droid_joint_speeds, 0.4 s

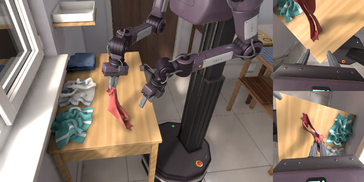R joints 8 2 -34 93 -21 -88 -36, 454 -1 973, 20 2 -98, 98 2 20, 8. L joints -34 -3 -7 119 -8 -69 -54, 334 127 940, 27 -18 -94, -88 -45 -17, 57. Torso joints 944. Base. Camera 633 753 1577, -29 -72 -64, -93 37 0

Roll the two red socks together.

[-0.09, 0.12, 0.00, 0.27, -0.10, 0.08, -0.08, 0.93, -0.11, 0.35, -0.18, 0.08, -0.04, 0.34, -0.20, 0.48, 0.000, 0.000, 0.000, 0.000]
